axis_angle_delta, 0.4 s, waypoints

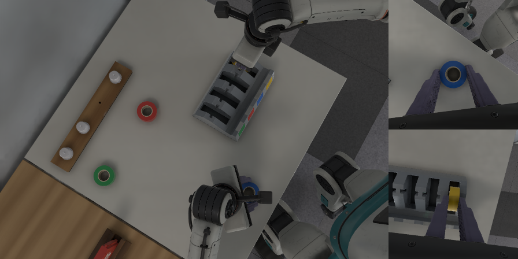R 527 10 91, 6 2 -100, 38 -92 0, 18. L 272 188 18, -15 -36 -92, -92 39 0, 49. Base. Camera 335 297 971, 14 -10 -98, -60 -80 -1

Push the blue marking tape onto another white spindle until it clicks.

right position: -0.1 0.0 -0.6; gripper: 0.0
left position: 0.2 0.1 0.6; rotation: -0.63 0.45 0.63 0.2; gripper: 3.9
base: 0.0 0.0 0.0
